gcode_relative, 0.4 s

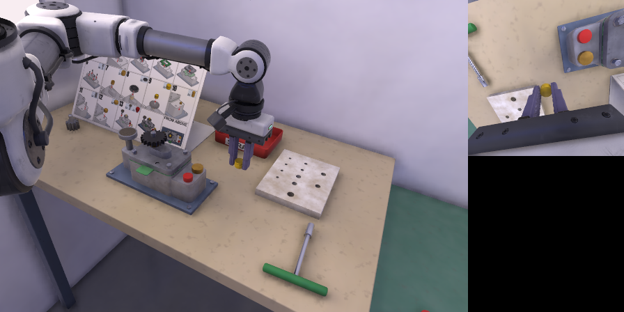R 643 -111 102, 0 0 -100, 0 100 0, 21. Base. Camera 124 -335 517, 74 34 -58, 46 -88 7

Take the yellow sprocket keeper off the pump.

G91 G1 X3.4 Y-9.6 Z-66.0 A0.0 B0.0 C0.0 S0.0
